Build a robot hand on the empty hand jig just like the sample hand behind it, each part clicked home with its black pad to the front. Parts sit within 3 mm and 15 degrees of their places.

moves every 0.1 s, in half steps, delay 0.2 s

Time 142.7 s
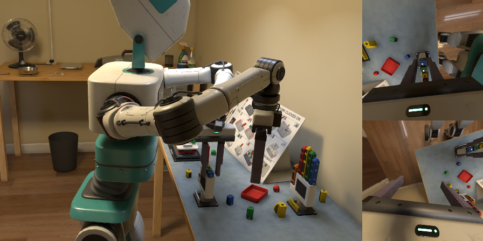C519 R554614482500600500523500597128e500564433 L530648540500600500402500482036e541577614

L513430502499492499500
L528430507500484500500
L556480514500464500500
L580540520500450500500
L575582521500456500500
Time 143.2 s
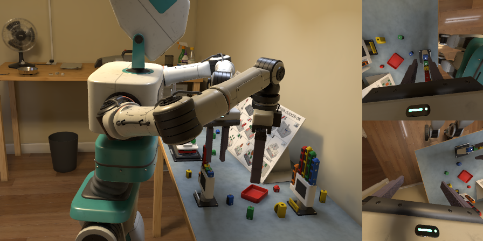C519 R554614482500600500523500597128e500564433 L537635541500600500405500468036e540570616

L556600514500472500500
L529602506500486500500
L510592502
L501568501
L500542500
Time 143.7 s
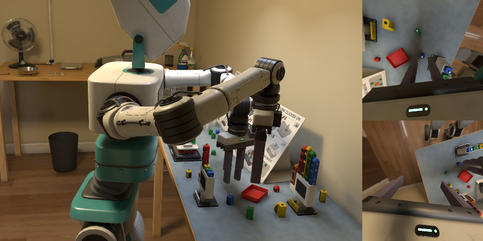C519 R554614482500600500523500597128e500564433 L549660544499600500416499446036e542584618

L500520500
hold
L500500500
hold
L500500500
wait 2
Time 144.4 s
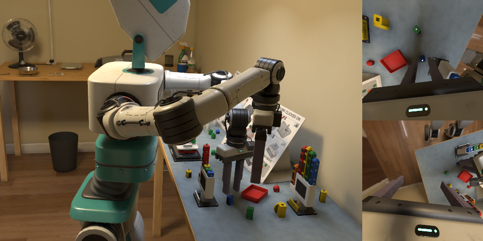C519 R554614482500600500523500597128e500564433 L549665544500600500415500447036e542587618

L500512500501498499500
L500524500
L499530501
L500530500
L500528500
L499524499
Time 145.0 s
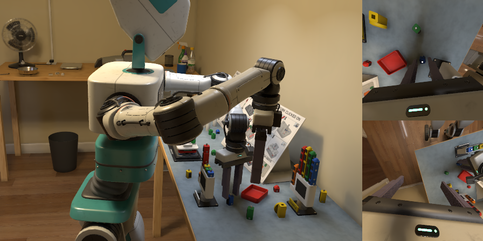C519 R554614482500600500523500597128e500564433 L549671544500600501416500446036e542589617

L499514499
L500504500
hold
L500500500499500499464
hold
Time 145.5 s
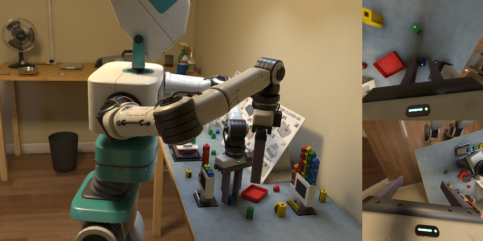C519 R554614482500600500523500597128e500564433 L549675544500600501416501446036e542591617

hold
hold
hold
hold
hold
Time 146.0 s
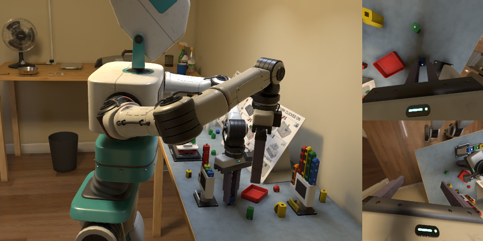C519 R554614482500600500523500597128e500564433 L549675544501600500416501446021e542591618

hold
L500480500
L500456500
L500434500
L499420501501500501500e498450504
L493406498501504501500
L482402495501510501500
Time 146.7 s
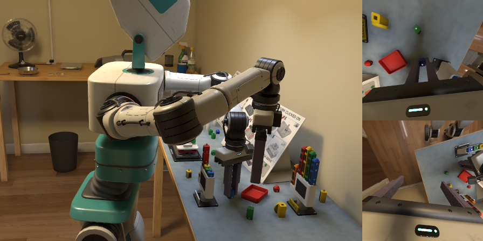C519 R554614482500600500523500597128e500565433 L549664544501600500416501446021e542584619

L464408492500522500500
L447418489500534500500
L438440485501538501500
L437462484501536501500
L448482487501528501500
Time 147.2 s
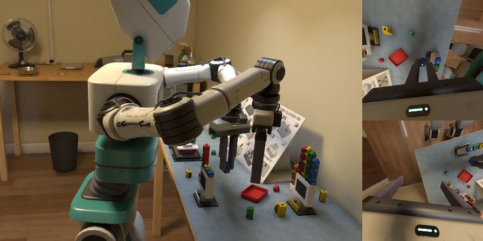C519 R554614482500600500523500597128e500565433 L540639542501600500407501464021e540571617

L465492491501518501500
L482498495499508501500
hold
L500500500
hold
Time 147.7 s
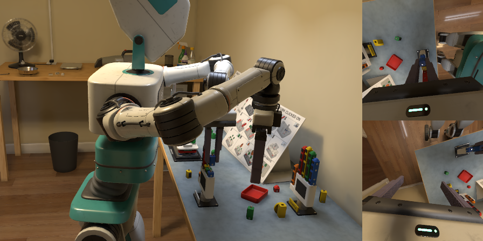C519 R554614482500600500523500597128e500565433 L530635540501600500402501482021e540570615

hold
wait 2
L500512500501502501500
L500522500
L500524500
L501520501
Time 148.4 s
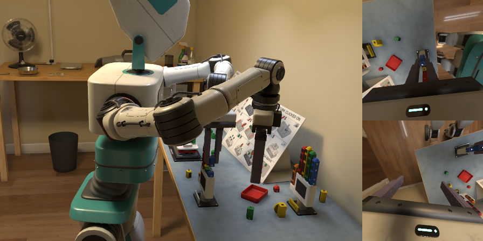C519 R554614482500600500523500597128e500565433 L530638540500600500402500482021e540571614

L501518501
L500516500
hold
hold
hold
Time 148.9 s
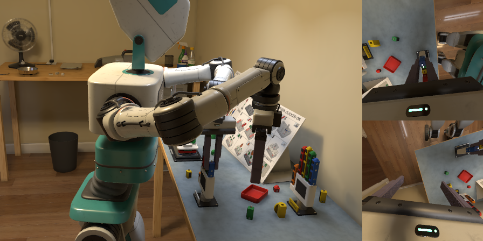C519 R554614482500600500523500597128e500565433 L530642540500600500402500482021e540573614

L500510500
L500514500
L500516500
L500518500
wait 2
L501506499
L501498499
L501496499
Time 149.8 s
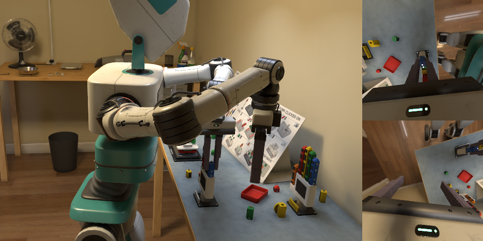C519 R554614482500600500523500597128e500565433 L530642540500600500402500482021e540574614

hold
hold
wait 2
L501498499499500499516
L501500499
hold
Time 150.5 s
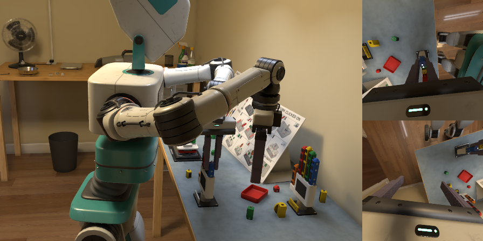C519 R554614482500600500523500597128e500565433 L530642540500600500402500482021e540574614

L501502499500500500500
L500502500
hold
L499500501
hold
hold
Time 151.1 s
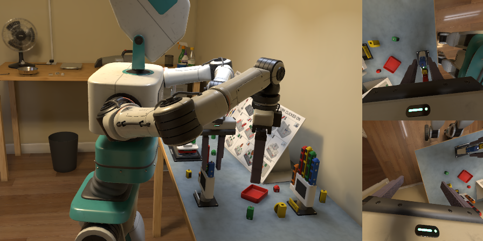C519 R554614482500600500523500597128e500565433 L530642540500600500402500482037e541574614

R502516514500518500460 L501476501
R507532532500538500460 L503452506
R510550547500556500460e527496518 L510434523
R514562560500572500460 L520428549
R516572569500584500460 L531438577
R516576574501590499460 L542456597
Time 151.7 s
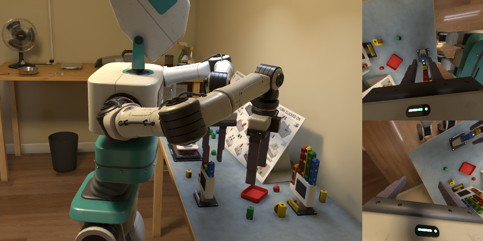C519 R556622489500600500554500584090e505565436 L532631543500600500402500482037e539567620

R517578576501592499460e547508544 L545470607
R517580576501594499460e550508552 L545476610
R517580576501594499500e552514558 L547478611
R517578576501588499500e551518562 L548478610
R515576565501566499463 L547480609e455492576
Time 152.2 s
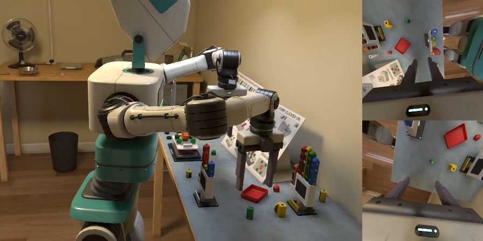C519 R560644509499600500599501514085e520568450 L543621571500600500402500482037e533568647

R512572549501542499500 L545480607e453488567
R508556530501522499500 L542480597e459498556
R503538516501508499500 L535484584e468506542
R503520506 L526490562e477500526
L516494539e484492515
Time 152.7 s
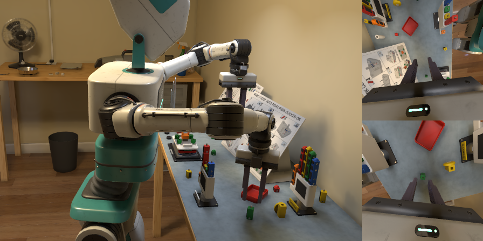C519 R563662523499600500595501469037e528574461 L556615599500600499402500482037e521568664

L508496517
hold
hold
hold
hold
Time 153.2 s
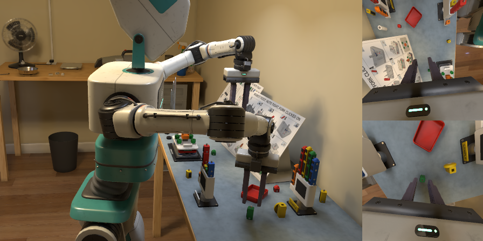C519 R564664524500600500595500469037e528574461 L559614606500600500402500482037e519567667

R497512500499500499500
R497524500499502499500
R497530500
R499530501
R499528501
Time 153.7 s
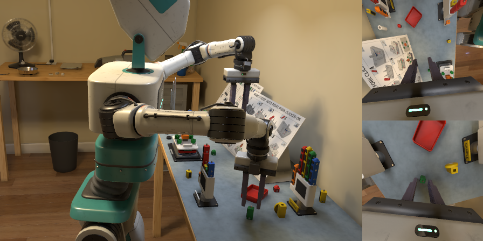C519 R563668523500600500595500468037e529576461 L559614606500600500402500482037e519567666

R500524500
R500514500
hold
hold
R501500499500500500464
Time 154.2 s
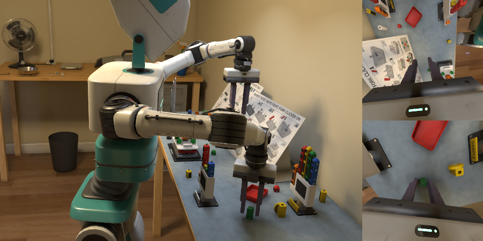C519 R563673524500600500595500469037e529579462 L559614606500600500402500482037e519567666

hold
R500500500
hold
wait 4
R500476500
R500450500
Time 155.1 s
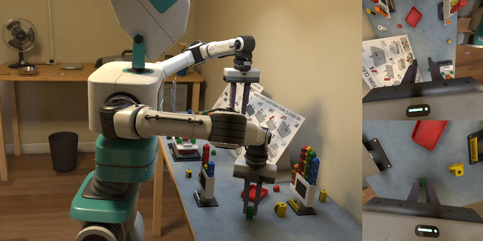C519 R563673524500600500595500469020e529579462 L559614606500600500402500482037e519567666

R500424500
R497406503500498500500
R479398513499490501500
R460400525499482501500
R440410538499474501500e489448512
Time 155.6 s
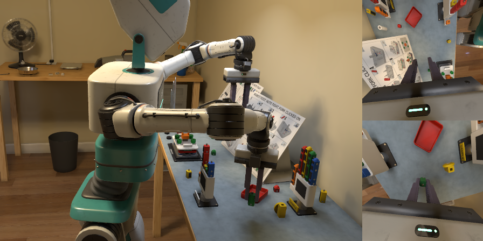C519 R563654524501600500595499470020e526569460 L559614606500600500402500482037e519567666

R425420548499466501500e491450517
R418428552501464501500e493458522
R416436554501464501500
R421456550500466503500
R427478547500472503500
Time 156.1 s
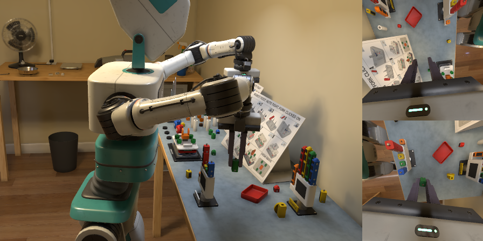C519 R544631536501600500600499498020e524556464 L559614606500600500402500482037e519567666

R444492537500482503500 L501500501
R465500524501490501500
R482502510501494501500
hold
R499500501500500500500
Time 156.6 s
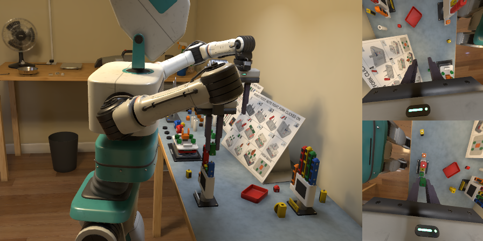C519 R529627546500600500598500517020e525553471 L559614607500600500402500482037e519567666

hold
hold
hold
hold
R500520500
R500538500
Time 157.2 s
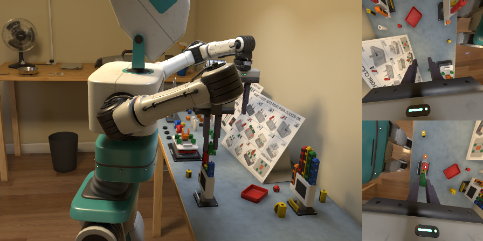C519 R529627546500600500598500518020e525553471 L559614607500600500402500482037e519567667

R501544501
R501542499e507514502
R500532500e504508499
R500522500
R500518500
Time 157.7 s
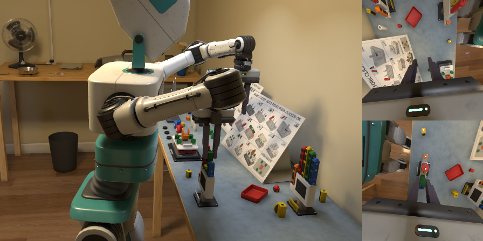C519 R529637546500600499598500518020e527557472 L559614607500600500402500482037e519567667

R500516500
R500510500
hold
hold
R500512500501500501500
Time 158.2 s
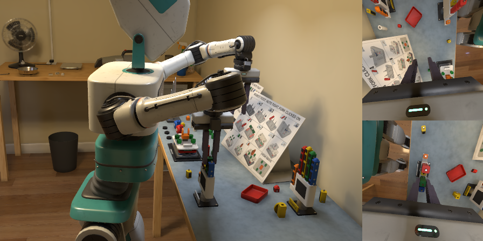C519 R529640546501600500598499518020e528558472 L559614606500600500402500482037e519567667

R500516500
R500518500
R501518501
hold
hold
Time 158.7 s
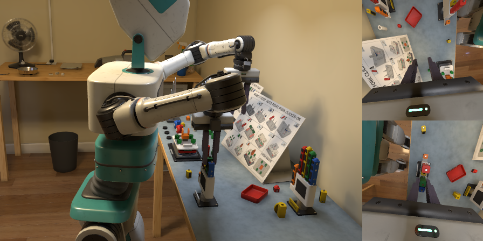C519 R529640546500600500598500518020e528559472 L559614606500600500402500482037e519567667

R500508500
R500498500
R500496500
hold
hold
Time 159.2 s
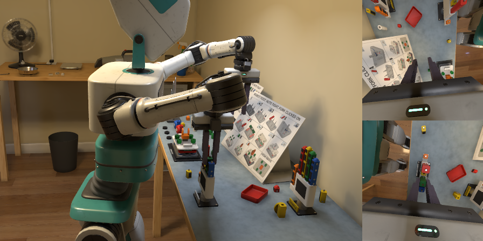C519 R529640546500600500598500518020e528559472 L559614607500600500402500482037e519567667

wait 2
R501498501500500500516
R501500501
hold
R500502500
R500502500
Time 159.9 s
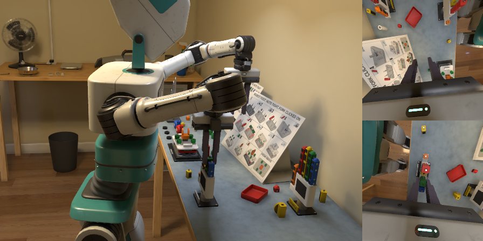C519 R529640546500600500598500518020e528559472 L559614606500600500402500482037e519567666

hold
hold
hold
R500474500
R503450497500504500500
R519438485500520500500
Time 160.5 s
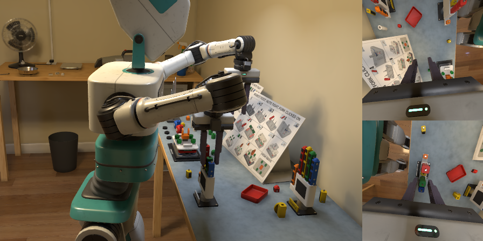C519 R529638546500600500598500518036e528558472 L559614607500600500402500482037e519567667

R540444470500542500500
R563476451500570500500e478484463
R583512436500590500500e481498461
R591528431500598500500
R593530430500600500500
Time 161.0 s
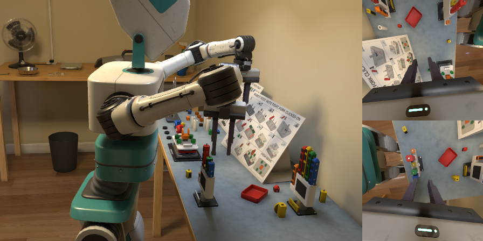C519 R542629536500600500595500468036e522554463 L559614607500600500402500482037e519567667

R591530431499600499500
R591532431499600499500
R591532431499600499500e503512494
R591532431499598499500e507512502
R584528438499582499500e511516506
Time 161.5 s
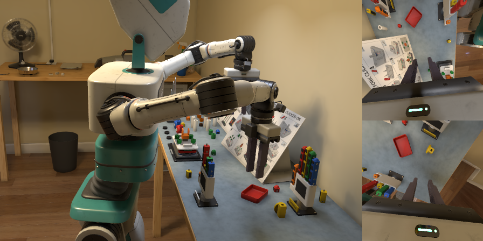C519 R567638517499600500528501404036e521559458 L559614607500600500402500482037e519567667

R574526444499562499500e514520509
R555518459499538499500e511514509
R535512474499516499500
R518506490499504499500
hold
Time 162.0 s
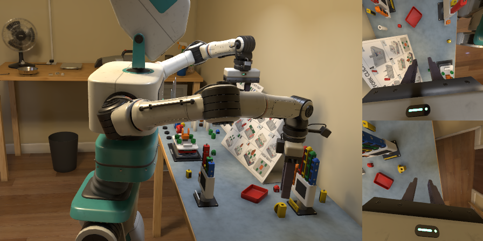C519 R584643503499600500478500403036e524563460 L559614606500600500402500482037e519566667

hold
hold
hold
B500500503
B500500509
B500500515
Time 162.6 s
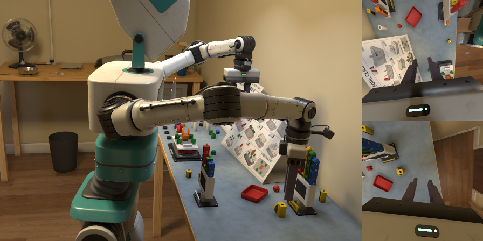C519 R585644503500600500478500403036e525563460 L559614607500600500402500482037e519567667

B500500521
B500500527
R501500501 B500500533
B500500538
L499500501 B500500543
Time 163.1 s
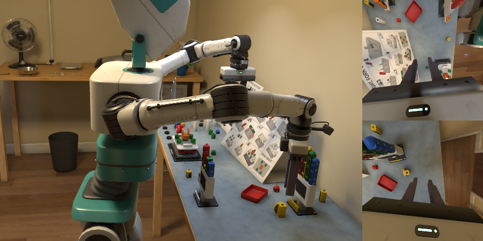C519 R589644514500600500485500401036e533563467 L555614615500600500403500475037e509567672

B500500549
B500500554
B500500559
B500500563
R500500503 L499500501 B500500566
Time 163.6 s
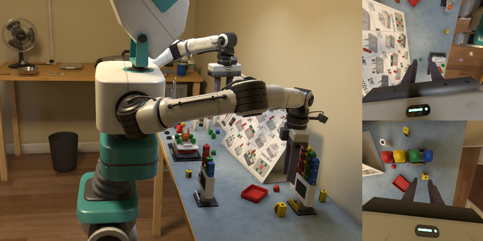C519 R594644540500600500504500400036e549563485 L542614633500600500410500457037e485567682

B500500570
B500500574
B500500577
B500500579
B500500580
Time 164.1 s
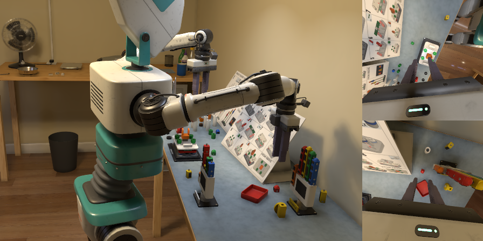C519 R593644579500600499530500405036e564563515 L518614655500600500424500435037e449567687

B500500582
B500500584
B500500584
B500500584
B500500584
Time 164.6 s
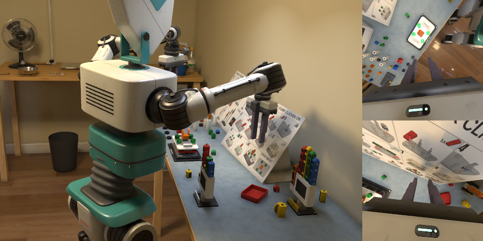C519 R579644623500600499558500419036e571563553 L484614671500600500448500415037e408567680

B500500584
B500500583
B500500581
B500500578
B500500576
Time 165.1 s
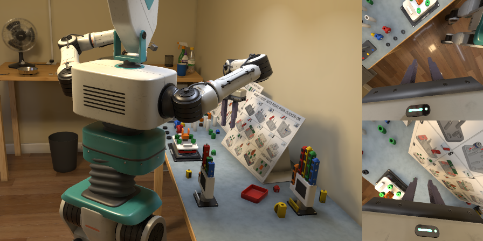C519 R551644660500600499581499441036e565563592 L445614676500600500478500403037e371567661

B500500574
B500500571
B500500566
B500500562
B500500558
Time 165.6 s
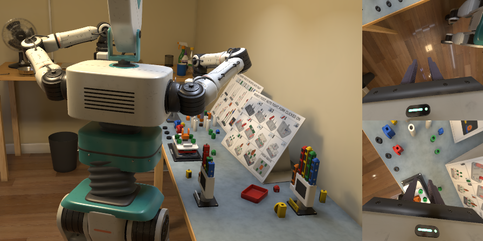C519 R518644684500600499594499466036e551563622 L412614670500600500506500400037e345567635

B500500554
R501500499 B500500549
L501500501 B500500544
B500500538
B500500532
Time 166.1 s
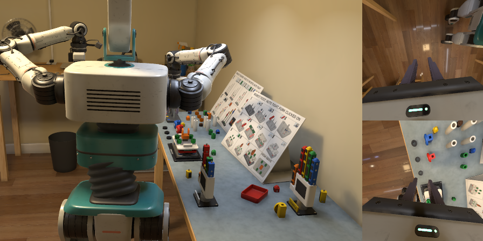C519 R490644695500600500599499486036e536563641 L389614660500600500526500404037e332567613

B500500527
B500500521
R503500500 B500500515
L503500500 B500500509
B501500503
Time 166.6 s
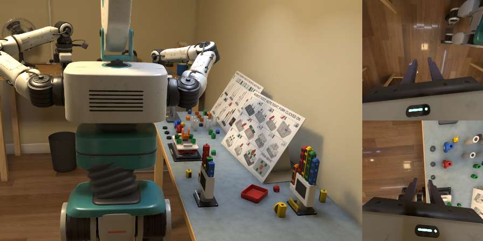C519 R475644699501600500600499497036e528563649 L378614653500600500536500407037e327567602

L501500501 B506500500
B514500499
B523500500
R500502503 B531500500
B539500500
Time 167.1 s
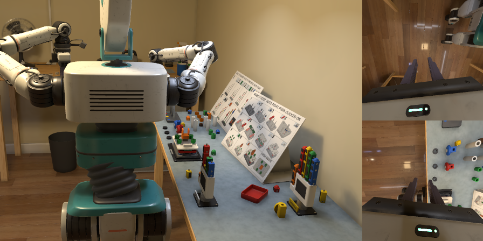C519 R473643703500600500600500498036e527563654 L377614657500600500537500407037e326567607

B546500500
B552500500
B557500499
B562500499
B565500499
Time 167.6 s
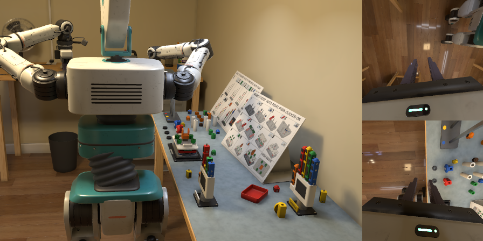C519 R469643727500600500600500498036e523563680 L373614681500600500537500407037e322567633

B568500500
B569500500
B569500500
B568500499
B566500499
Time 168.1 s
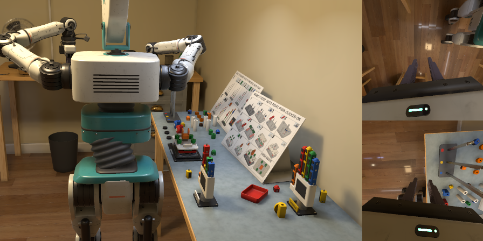C519 R463644763500600500600500498036e517563717 L367614717500600500537500407037e316567670

B563500499
B559500500
B554500500
B548500500
B541500499
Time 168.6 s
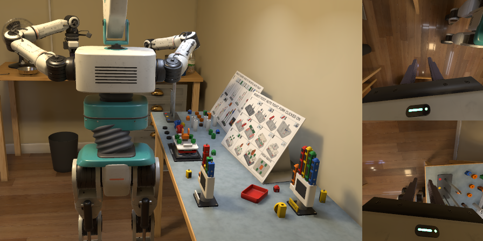C519 R458644798500600500600500497036e512563750 L362614752500600500537500407037e310567704

B533500499
B525500500
L500498497 B517500500
B509500500
B502500496
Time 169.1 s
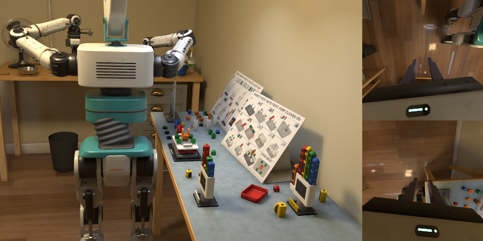C519 R455644817500600500600500497036e509563766 L359614771500600500537500407037e308567720

B500500486
B500500472
L503500503 B500500458
R504502502500502500500 B500500447
L503500500 B500500438
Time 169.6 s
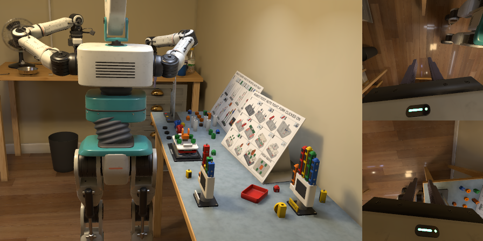C519 R463644816500600500600500491036e516563760 L364614776500600500531500405037e312567730

B501500432
R501500499 B501500428
B500500427
B500500429
B500500435
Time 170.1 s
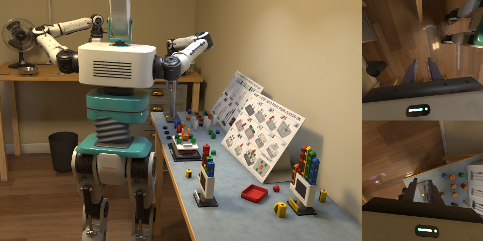C519 R498644803500600500594500466036e536563735 L392614789500600500506500400037e331567759

R499500501 B500500443
B500500453
B500500465
R499500501 B500500478
L497500500
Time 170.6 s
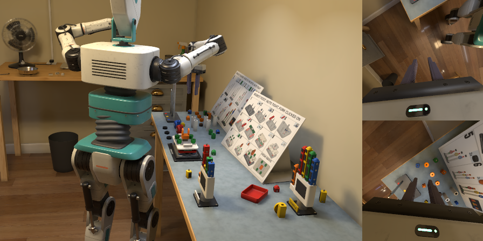C519 R525644785500600500584500446036e546563713 L418614795499600500485500401037e350566778

R496500501
L497500500
hold
hold
hold
